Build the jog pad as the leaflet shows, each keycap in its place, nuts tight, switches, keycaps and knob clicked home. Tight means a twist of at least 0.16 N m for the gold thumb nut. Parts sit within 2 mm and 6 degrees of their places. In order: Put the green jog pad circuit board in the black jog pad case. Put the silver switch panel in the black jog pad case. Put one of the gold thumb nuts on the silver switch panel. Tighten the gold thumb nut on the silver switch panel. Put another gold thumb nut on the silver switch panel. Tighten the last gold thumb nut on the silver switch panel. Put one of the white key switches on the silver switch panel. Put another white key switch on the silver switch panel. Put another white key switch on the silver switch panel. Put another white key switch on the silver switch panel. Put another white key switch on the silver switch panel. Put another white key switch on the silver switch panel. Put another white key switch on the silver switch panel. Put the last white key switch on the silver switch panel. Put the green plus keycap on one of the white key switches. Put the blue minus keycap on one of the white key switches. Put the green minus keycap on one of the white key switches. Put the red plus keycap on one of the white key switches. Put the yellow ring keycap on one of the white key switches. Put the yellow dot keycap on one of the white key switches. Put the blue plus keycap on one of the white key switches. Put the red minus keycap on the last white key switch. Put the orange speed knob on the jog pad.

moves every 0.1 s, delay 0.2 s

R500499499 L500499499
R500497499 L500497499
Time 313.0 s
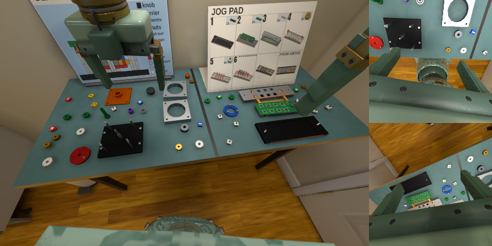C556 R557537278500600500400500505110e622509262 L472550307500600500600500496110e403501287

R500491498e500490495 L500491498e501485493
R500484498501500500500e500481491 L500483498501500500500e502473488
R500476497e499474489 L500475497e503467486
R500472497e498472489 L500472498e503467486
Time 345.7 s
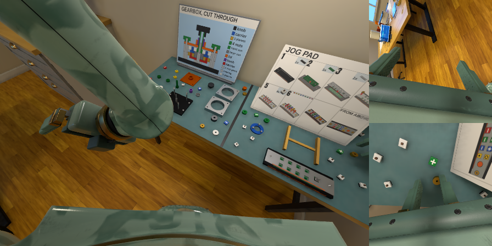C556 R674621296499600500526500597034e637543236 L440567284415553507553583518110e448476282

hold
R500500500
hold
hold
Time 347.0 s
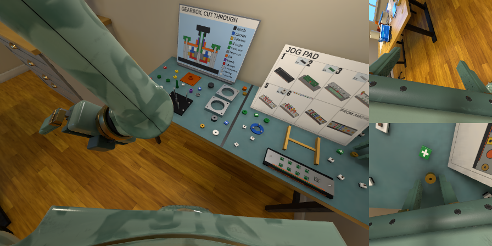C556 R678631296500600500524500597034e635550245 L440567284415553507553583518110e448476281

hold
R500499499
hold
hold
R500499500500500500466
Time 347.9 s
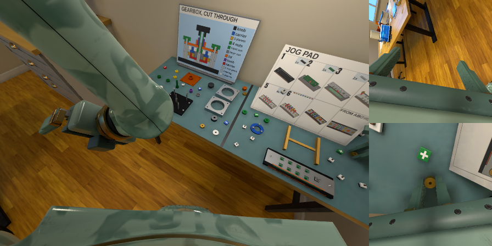C556 R679634296500600500524500597020e634552246 L440567284415553507553583518110e448476282

R499489499
R498479498500499500500
R490471494500498500500
R479470488500496500500
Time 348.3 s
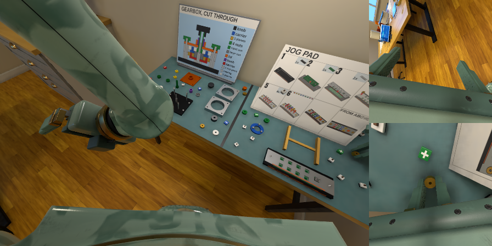C556 R678631296500600500524500597020e634551245 L440567284415553507553583518110e448476281

R468477480500495501500
R459486475500495501500
R455494474499495501500
R454498474499495501500
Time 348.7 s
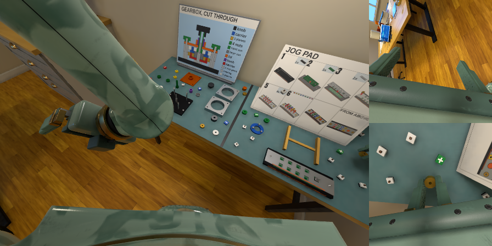C556 R669621291501600501519499598020e638541232 L440567284415553507553583518110e448476282

R455500473499495501500
R455501473500495501500
R454501473500495501500
R455502474499496501500e496489481
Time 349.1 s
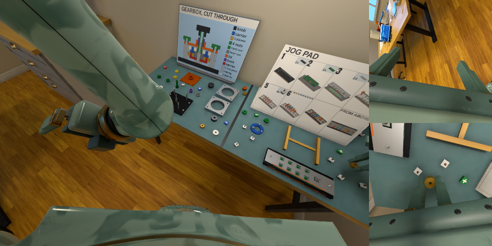C556 R650620280501600500511499599020e638532218 L440567284415553507553583518110e448476282

R460504477499496501500e497494485
R467507481500496501500
R482509488
R496509494
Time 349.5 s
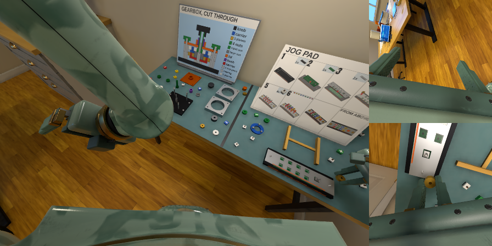C556 R633621270501600500505500600020e637527210 L440567285415553507553583518110e448477282

R502505499
hold
hold
hold
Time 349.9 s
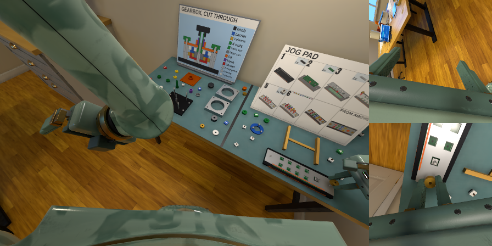C556 R630624268500600500504500600020e636526209 L440567285415553507553583518110e448477282

R502503498
R504507497
R504508497
R504507498
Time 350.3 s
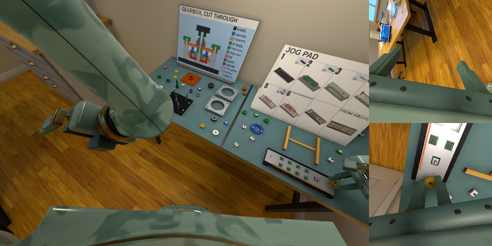C556 R631625267500600500504500600020e636526209 L440567285415553507553583518110e448477282

R503506499
R502505499
R501505500
R500504500
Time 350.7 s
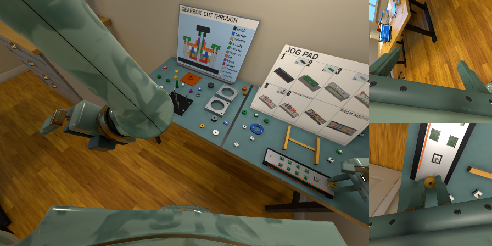C556 R632629267500600500503500600020e637527210 L440567285415553507553583518110e448477282

hold
hold
R500501499500522501504
R499501499499545501500
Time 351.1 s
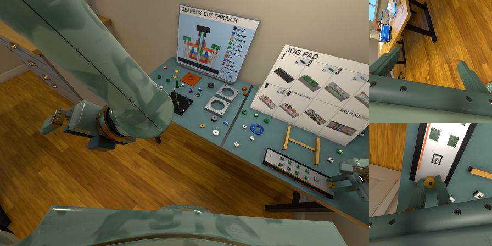C556 R633630267500600500503500600020e637528211 L440567285415553507553583518110e448477282

R499501499499555501500
R499501499500557501500e500503497
R499501499500556501500
R499501499499556501500
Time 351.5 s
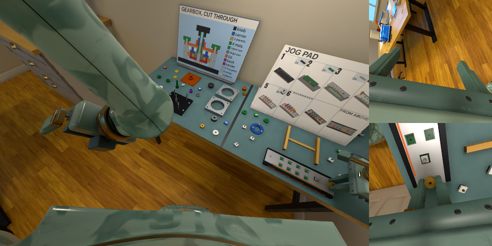C556 R632630267500600500560500580020e637528211 L440567285415553507553583518110e448477282

R499501499499557501500e500504498
R499501500499557501500
R499501500500556501500
R499501500500555501500
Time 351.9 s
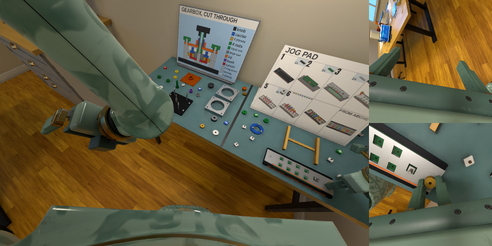C556 R632630266500600500600500510020e637530210 L440567285415553507553583518110e448477282

R499501500499556501500e500504497
R500501500499556501500
R500501500500556501500
R500501500500556501500
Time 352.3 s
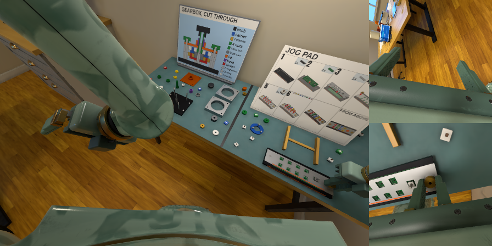C556 R632630267500600500576500435020e637531209 L440567285415553507553583518110e448477282

R500501500500556501500e499506497
R500501500500556501500
R500501500500556501500
R500501500500557501500
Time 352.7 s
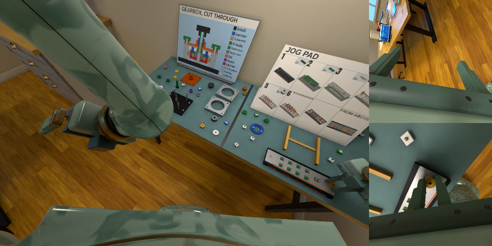C556 R632629266501600500505500400020e637531208 L440566284415553507553583518110e448476281

R500501500499557502500
R500501499499556502500
R500501499500555501500e500505498
R500501499500552501500
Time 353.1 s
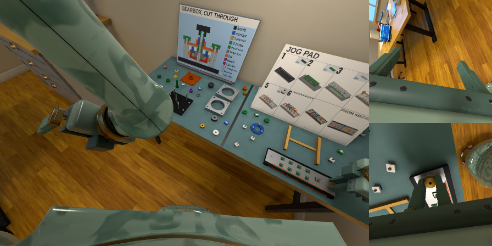C556 R632629267500600500430500428020e637532207 L440566284415553507553583518110e448476281

R500501499499534501500
R500501499499513501500
hold
hold
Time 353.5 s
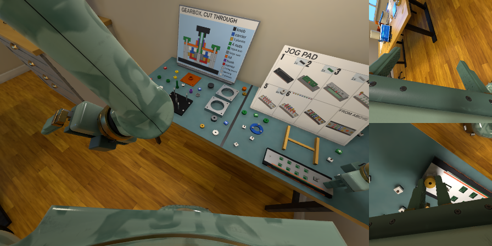C556 R632630268501600500402501479020e637535207 L440568285415553507553583518110e448477282

R500501499500500500510
R500501499500500500508
hold
hold
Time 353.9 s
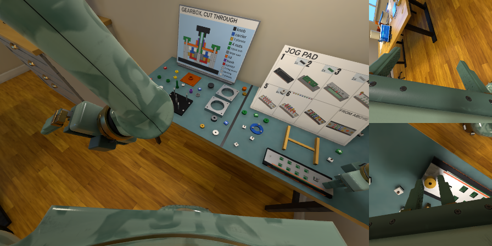C556 R632630267500600500402501480029e637535207 L440567285415553507553583518110e448477282

R499499499500496500500
R499499499500477500500
R499499499500457500500e500498500
R500499500500447499500
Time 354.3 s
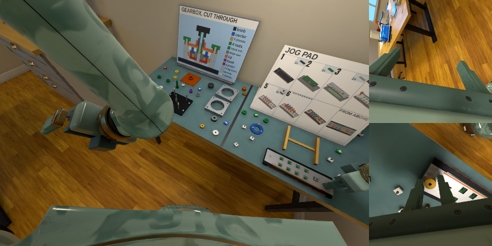C556 R632631267500600500403500474028e637535207 L440567285415553507553583518110e448477282

R500499500501444499500
R500500499501443499500
R500500499501443499500e500498500
R500499499500443499500
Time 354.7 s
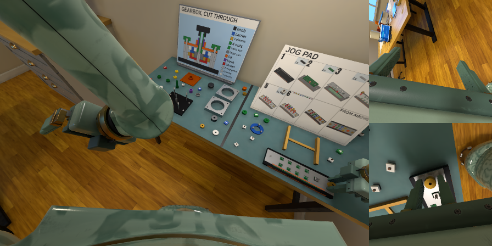C556 R632630267500600500448500414028e637533208 L440567285415553507553583518110e448477282

R500499499500443499500
R500500499501444499500
R500500500501444500500e500499501
R500499500500444500500
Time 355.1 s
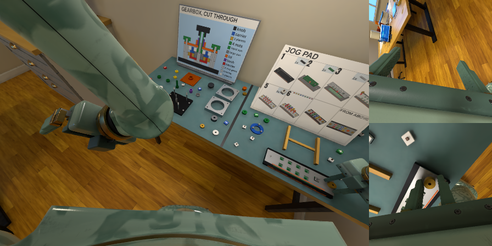C556 R632630266500600500528500404028e637532208 L440567285415553507553583518110e448477282

R500499500500444499500
R500500499501445499500
R500500499501444499500
R501500500501444499500e500499501
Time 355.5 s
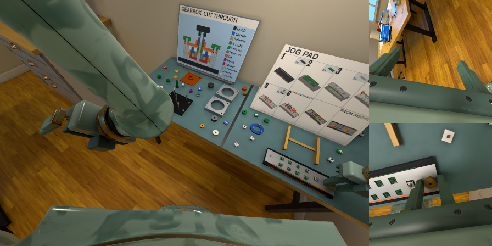C556 R632630266500600500589500455028e637530209 L440567285415553507553583518110e448477282

R500499500500444499500
R500499500500443500500
R500500500500443500500
R500500500501444499500
